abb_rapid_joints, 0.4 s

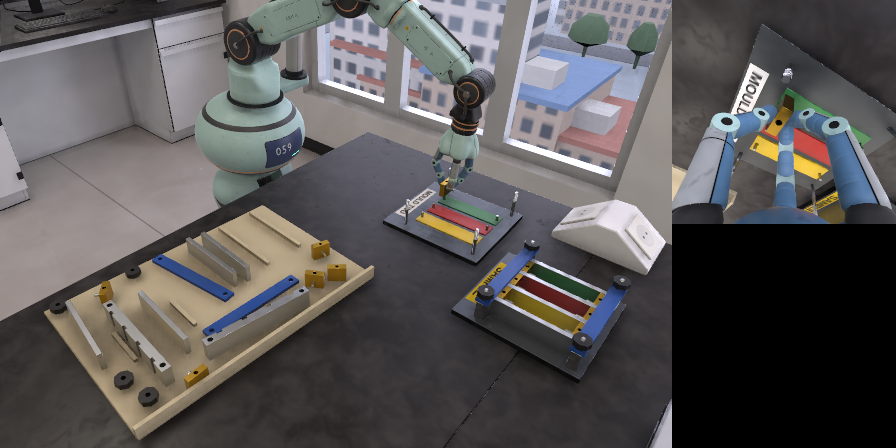R joints -7 55 66 -1 62 7, 610 76 68, -10 -2 -99, 99 1 -10, 9, tips 0 -17 147, 7 7 144, -8 7 144. Torso joints 322. Base. Camera 1137 -943 733, -54 61 -58, 75 66 0
MoveAbsJ [-7.1,54.9,65.5,-0.8,61.8,6.7], vmax, fine, tool0;
g_MoveTo 9.2;
Set_thumb [0.0,-17.2,147.1];
Set_index [6.8,7.3,144.2];
Set_middle [-7.6,7.4,144.0];
Set_torso [321.5];
Set_base [0.0,0.0,0.0];

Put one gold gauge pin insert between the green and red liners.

MoveAbsJ [-7.1,55.5,64.6,-0.6,62.7,6.6], vmax, fine, tool0;
g_MoveTo 0.0;
Set_thumb [0.0,-7.0,142.6];
Set_index [1.9,1.3,140.4];
Set_middle [-3.5,2.3,141.0];
Set_base [0.1,0.0,0.0];
